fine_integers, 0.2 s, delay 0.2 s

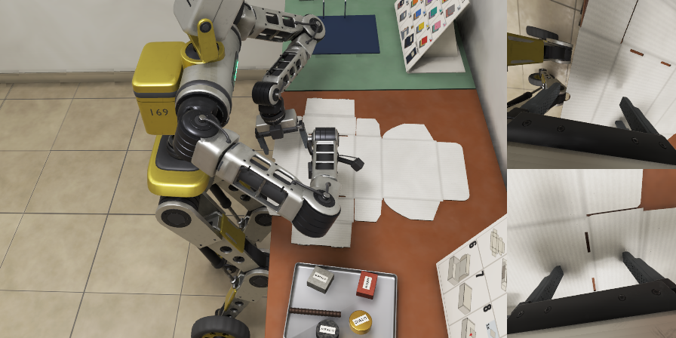R 331 -66 15, 2 0 -100, 4 -100 0, 110. L 217 88 40, 23 0 -97, 97 0 23, 110. Base. Camera 298 -1066 1221, -11 67 -74, 99 8 -7
33091,-6584,1487,-31392,-628,-303,10977,21723,8807,4017,20960,21056,2426,11000,0,0,0

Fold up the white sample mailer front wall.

32659,-6723,435,-31415,-700,-28,11000,22648,9275,2495,21563,20377,2348,11000,-2,0,-1
